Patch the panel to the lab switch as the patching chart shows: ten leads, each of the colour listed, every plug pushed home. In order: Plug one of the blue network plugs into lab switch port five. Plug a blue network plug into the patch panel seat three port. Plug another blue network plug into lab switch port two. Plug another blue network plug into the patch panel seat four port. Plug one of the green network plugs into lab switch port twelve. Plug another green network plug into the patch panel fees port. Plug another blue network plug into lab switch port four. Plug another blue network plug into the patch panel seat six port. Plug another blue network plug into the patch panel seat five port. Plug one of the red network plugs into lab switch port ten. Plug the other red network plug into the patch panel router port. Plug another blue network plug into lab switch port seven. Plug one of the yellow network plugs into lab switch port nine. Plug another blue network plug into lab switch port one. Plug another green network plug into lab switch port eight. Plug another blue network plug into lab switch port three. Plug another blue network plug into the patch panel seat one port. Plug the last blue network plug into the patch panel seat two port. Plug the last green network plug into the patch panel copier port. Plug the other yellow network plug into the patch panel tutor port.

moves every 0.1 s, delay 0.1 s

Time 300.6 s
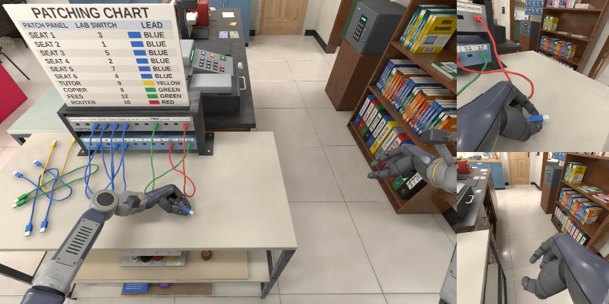C546 R595608338454585528552500585015t515525624i515568625m506543574r490540566l478539559e594622250 L466659338568571479462509408002t514467625i517445626m507455563r490458556l478458551e411623248 E500547

L456499489494507503500e480485507
L457500490495506502500t502486496i502514495e482486507
L458502492497504501500t501488497i501512496e486488506
L458504496e489490505
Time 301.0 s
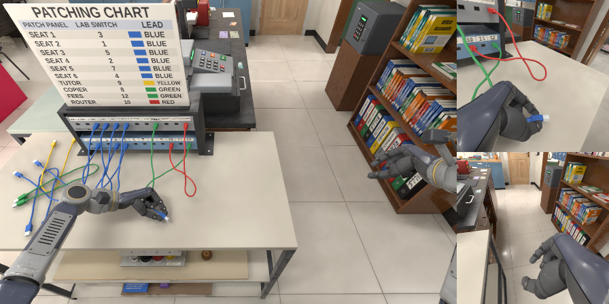C546 R595607338455585528553500585015t515525624i515568625m506543574r490540566l478539559e595622250 L447659333563571468454501411002t515467625i517445626m507455563r490458556l478458551e403616251 E500547

L459505497e491491506
L462505497i502511496e492491507
L475508498t502493498i501506498m500500502r500501502l500501501
L488510499t501501499i499495499m500501507r500501503l501502505
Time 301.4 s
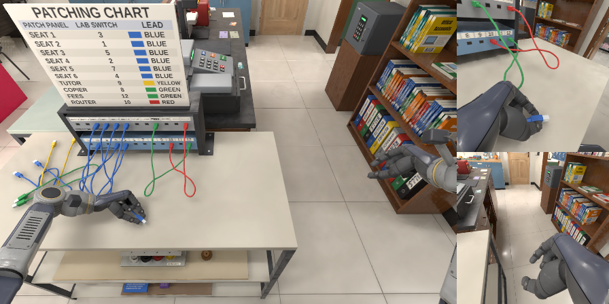C546 R595607338455585528552500585015t515525624i515568625m506543574r490540566l478539559e595622250 L430661332563571467453500412002t514467625i517445626m507455563r490458556l478458551e399613253 E500547

L497507499t501507499i499488499m500503509r500502508l501502507
Lt500508500i499487499m499501509r500501505l501502506
L500501499t498509500i499488499
Lt498508500i499491500m500499502r500500502l500500502
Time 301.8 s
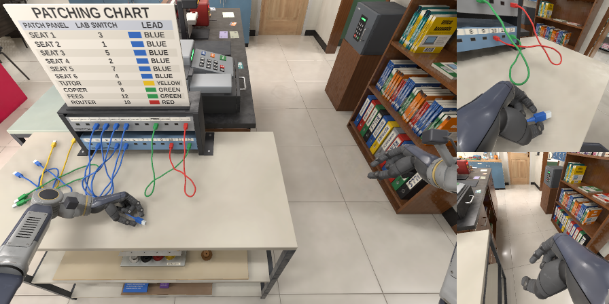C546 R595608338455585528552500585015t515525624i515568625m506543574r490540566l478539559e594623250 L428664332563571467453500412011t517471624i516434625m506457573r490460563l479461558e399612254 E500547

L499496499t497506500m500499501
L498490499t497505500i499497500r500500502
L491486504t500494499i500503499m500500499
L484485509t501485497i501511498m500500497r500500498l500500498
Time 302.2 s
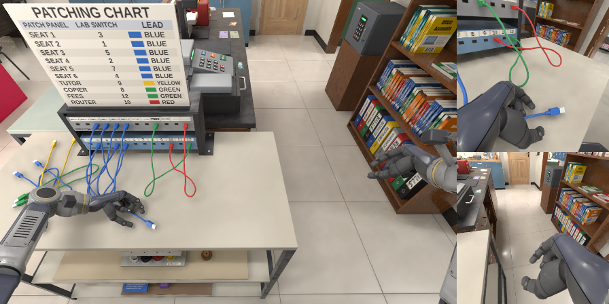C546 R595607338455585528552500585015t515525624i515568625m506543574r490540566l478539559e595622250 L428661332562571467453500412021t514478624i515427625m506456574r490460565l479461559e398612254 E500547

L481487510t501498501i500503501m500500501r500500501l500500501
L483490509t500504501i500498501m500500501l500500501
L490495505t500499500i500502500m500500501r500500501l500500501
Lt500502500i499500500m500500501r500500501
